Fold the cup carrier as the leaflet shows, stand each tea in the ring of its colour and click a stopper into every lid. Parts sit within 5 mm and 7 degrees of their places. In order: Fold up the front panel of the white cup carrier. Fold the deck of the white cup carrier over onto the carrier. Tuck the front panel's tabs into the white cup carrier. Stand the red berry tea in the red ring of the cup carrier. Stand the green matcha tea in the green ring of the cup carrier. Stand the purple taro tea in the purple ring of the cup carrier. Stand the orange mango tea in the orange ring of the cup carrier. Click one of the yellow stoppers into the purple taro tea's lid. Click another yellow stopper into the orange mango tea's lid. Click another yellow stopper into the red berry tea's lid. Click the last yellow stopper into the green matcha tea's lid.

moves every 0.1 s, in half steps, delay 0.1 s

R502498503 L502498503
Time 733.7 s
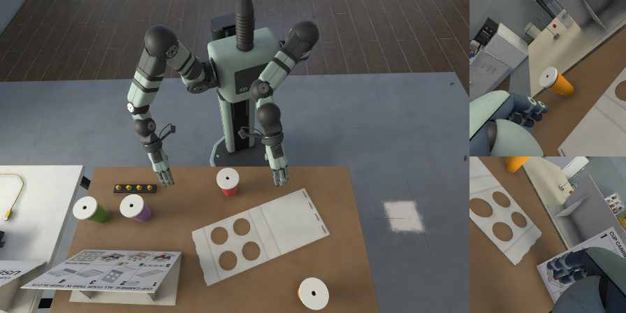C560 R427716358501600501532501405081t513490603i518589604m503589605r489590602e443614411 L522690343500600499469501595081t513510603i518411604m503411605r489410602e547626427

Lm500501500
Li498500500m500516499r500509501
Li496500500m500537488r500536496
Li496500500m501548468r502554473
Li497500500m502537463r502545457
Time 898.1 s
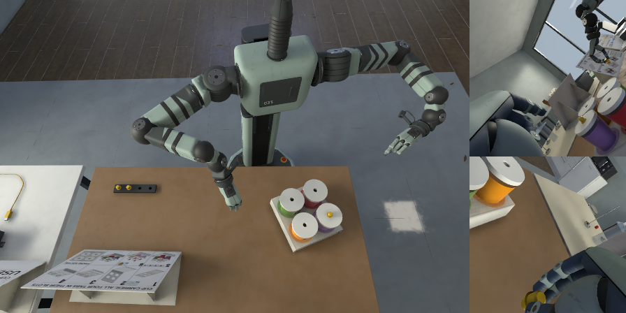C560 R493729329500600501543500410008t512527605i518549606m503548605r489543602e419671371 L634711370451578462562563548061t513511603i513411604m506464562r492466556e650674460

R628484468498500501500e630440401
R627482466e634432420
R625484467t501513496i499490496m501496498
R625484467t501514495i499489495
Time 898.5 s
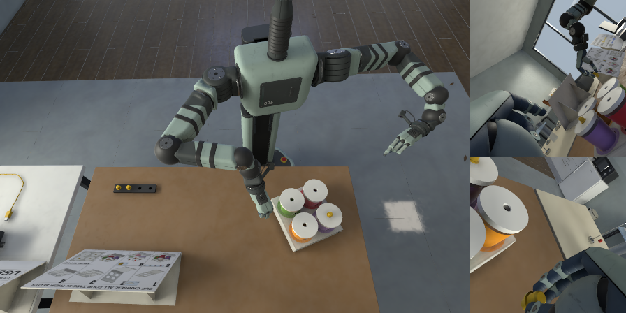C560 R520726322500600500543500410009t512528604i518549606m503548605r489543602e445662350 L634711370450578462562563547061t513511603i513411604m506464562r492466556e650675460

R622486466t501512496i499490496
R614492469t501514495i500489496
R601502474t502516495i500488496m500495498e602506495
R565524484e566522500
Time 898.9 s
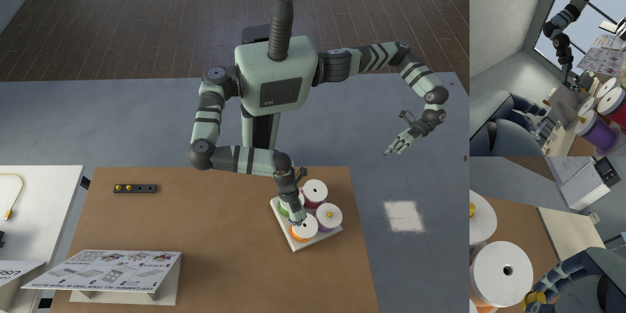C560 R543723315500600501544501410008t512527604i517549605m503547605r489543602e471658343 L634711370450578462562563548061t513511603i513411604m506464562r492466556e650675460

R527540495e531528498
R502532499e507522500
Rt501510497i498491497m501497499
R497500502i498491496m501497498
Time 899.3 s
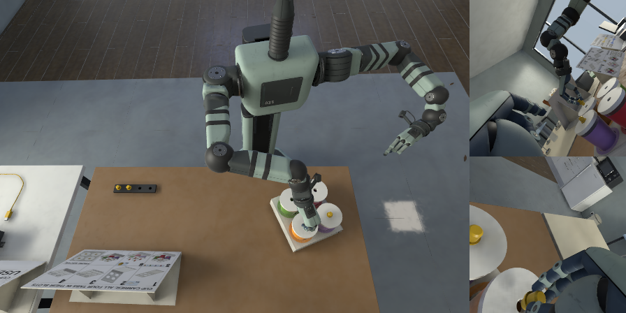C560 R555729312500600501544501410008t512528604i519549606m503547605r489543602e480662343 L634711370450578462562563547061t513511603i513411604m506464562r492466556e650674460

R499500503
hold
R497506499
R495514496
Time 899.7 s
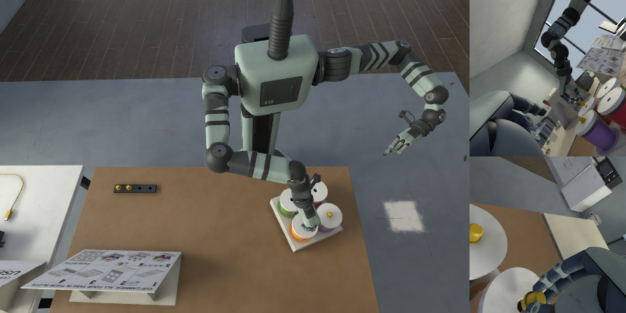C560 R555730311500600500544500410009t512527605i518549605m504548605r489543602e480663343 L635711370450578462562563547061t513511603i513411604m506464562r492466556e650674460

R495520496
R497522499
R499520503
R499516503
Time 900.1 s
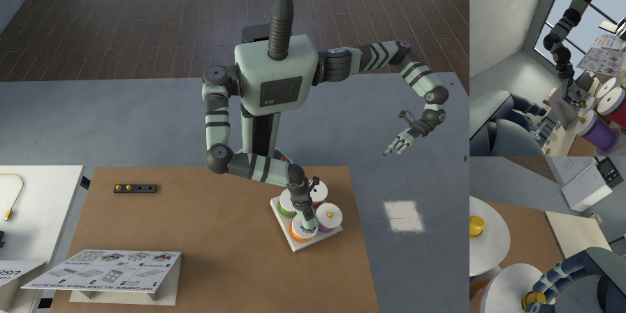C560 R555734311500600500544501410009t512527605i518548605m504547605r489543602e480665343 L634711370450578462562563547061t513511603i513411604m506464562r492466556e650674460

R497516502t502513496m500497499
R497518502t503515495i499491497
Rt503517494m500497499
Rt503518494i499490496
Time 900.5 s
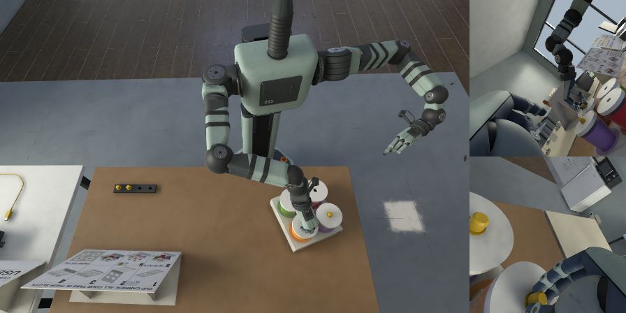C560 R555735311501600500543499410008t511527604i518548605m503547604r489543602e480666343 L634711370450578461562563547061t513511603i513411604m506464562r492466556e650674460

R498508501
R497502502
R497496502
R497492502500500500500
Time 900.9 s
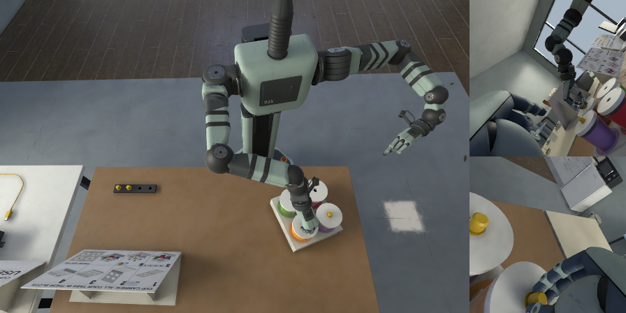C560 R555735311500600500544500410008t511527604i518548605m503547604r489543602e480665343 L634711370450578462562563547061t513511603i513411604m506464562r492466556e650674460

hold
R498492504t503512497i499492497m501497499
Rt503513496i499491497
Rt503515495i499489496m501496498
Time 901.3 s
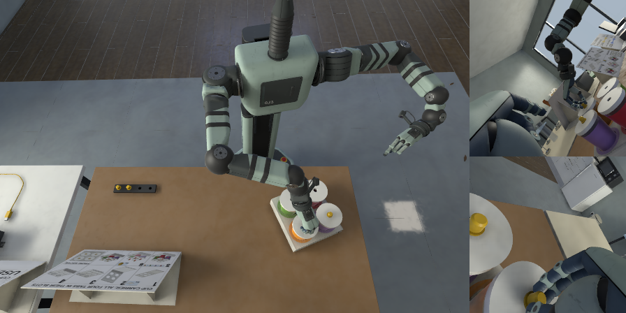C560 R555734311500600500544500410008t512527604i518549605m503548605r489543602e480665343 L634711370450578462562563547061t513511603i513411604m506464562r492466556e650674460

R498494501t503517494m500495498
Ri499488495
hold
Rt502516494
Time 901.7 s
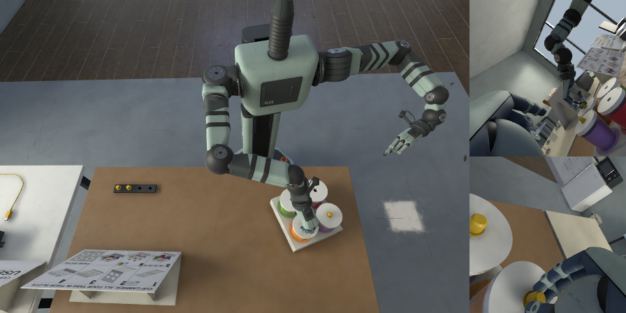C560 R555734311500600500544500410008t513527605i518549605m503548605r489543602e480665343 L634711370450578462562563547061t513511603i513411604m506464562r492466556e650674460

hold
Rt501517494i500487495
R498498501t503527488i499482492m501493496
R497502502t503529487i499481491m501492496
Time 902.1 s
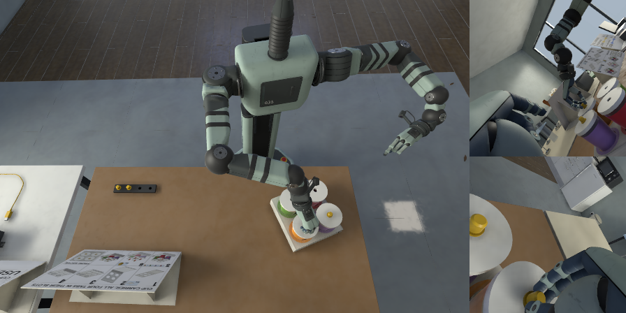C560 R555734311500600500544500410008t513528604i518549605m503547605r489543602e480664343 L634711370450578462562563547061t513511603i513411604m506464562r492466556e650674460

R498504504t501513496i498491497m500496499
R498506504t501499500i497501500m499500500
Rt502499500i499501500r500501500
R498502501t502499500i499502500m500501500
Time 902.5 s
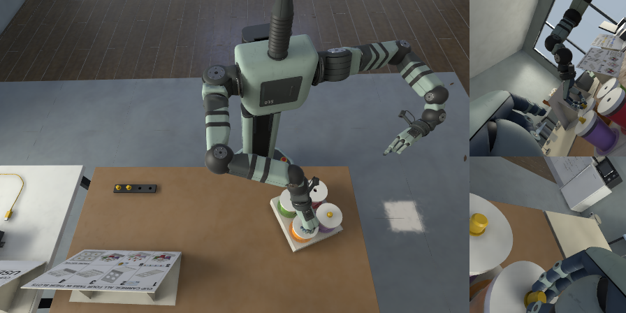C560 R555734311500600500543500410008t511527604i519548605m503548605r489543602e480665343 L634711370450578462562563547061t513511603i513411604m506464562r492466556e650674460

R498488501t502500500i499502500r500502500
R497468502t502499500i499503500m500503500r500503500e499490498
R484452508500502500500t501495500i499506500m500507500r500507500
R463448513500506500500t500492500i500509500m501511500r500509500
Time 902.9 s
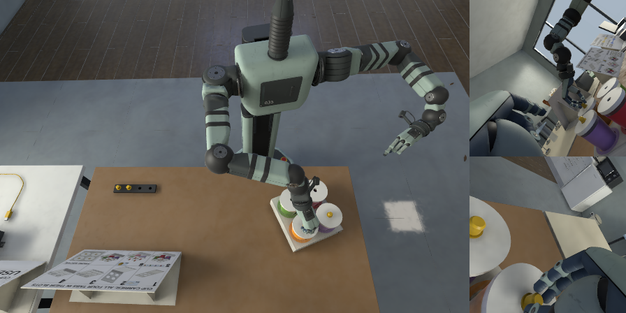C560 R555732311500600500544500410012t513525605i518551605m503549605r489544602e480664343 L634711370450578462562563547061t513511603i513411604m506464562r492466556e650674460

R425462522500510500500t500490500i500510500m501512500r500516500
R382488533500512500500t500490500i500511500m500512500e408472506
R359504538500514500500t500492500i500509500m500509500r500514500e394466515
R359510541500516500500r500509500e393470524
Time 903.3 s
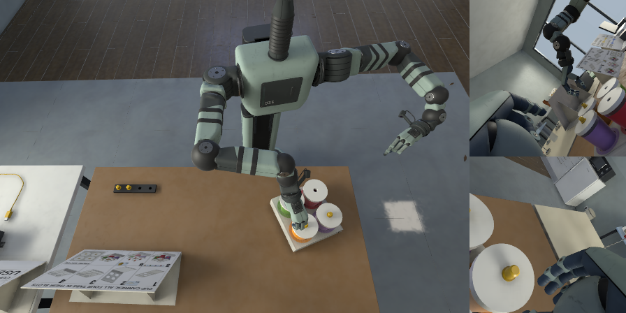C560 R541725315500600500538500408034t513516605i518562605m504562605r489559602e468658344 L635711370450578462562563547061t513511603i513411604m506464562r492466556e650674460

R363510540500516500500e396484532
R366510541503516501500e390502543
R367510538503516501500e386514555
R365510539501516502500
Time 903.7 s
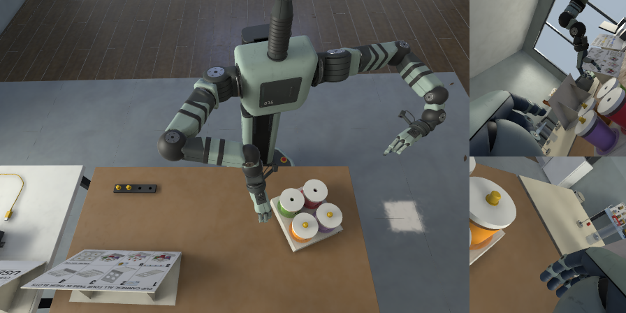C560 R512727323500600500527500404044t513511605i518568605m503568605r489568602e444655351 L634711370450578462562563547061t513511603i513411604m506464562r492466556e650675460

R362512539500516500500
R366510537500516500500
R365510532500516500500
R363510529502514499500
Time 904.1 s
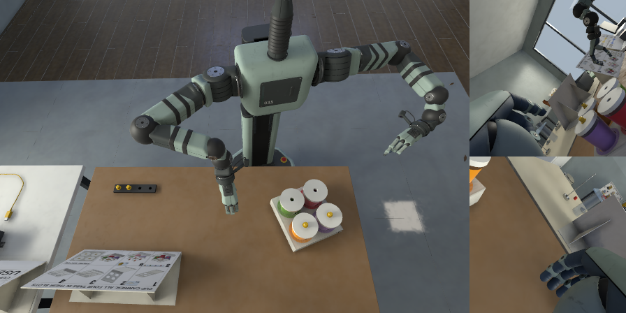C560 R488729330500600500517500402045t513511605i518568605m503568605r489568602e420658370 L634711370450578462562563547061t513511603i513411604m506464562r492466556e650674460

R365510535502514499500
R368508544500516500500
R368510549500516500500
R367510547500516500500e492524661
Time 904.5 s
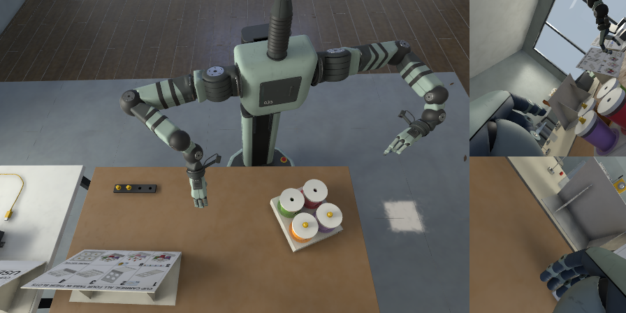C560 R456731338500600500505500400045t513511605i518568605m503568605r489568602e404665404 L634711370450578462562563547061t513511603i513411604m506464562r492466556e650674460

R368510544500516500500e507516640
R368510540500516500500e515502615
R368510537500516500500e518496592
R366510537500516500500
